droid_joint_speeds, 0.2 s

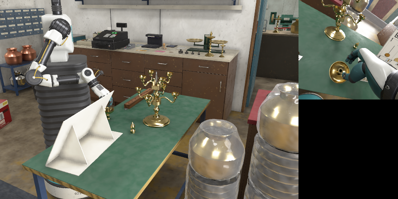R joints -38 22 129 -15 -65 73, 260 -345 115, 14 10 -99, 67 -75 2, 38, tips 15 20 124, 23 73 125, 6 73 125, -10 40 66, -21 39 60. Torso joints 395. Base. Camera 199 -1879 740, 20 91 -37, 98 -22 -1

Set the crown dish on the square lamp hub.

[-0.02, -0.14, -0.08, -0.07, 0.12, -0.03, 0.60, 0.000, 0.000, 0.000, 0.000, 0.000, 0.000, 0.000, 0.000, 0.000, 0.000, 0.000, 0.000, 0.000, 0.000, 0.000, 0.000, 0.000, 0.000, 0.00]
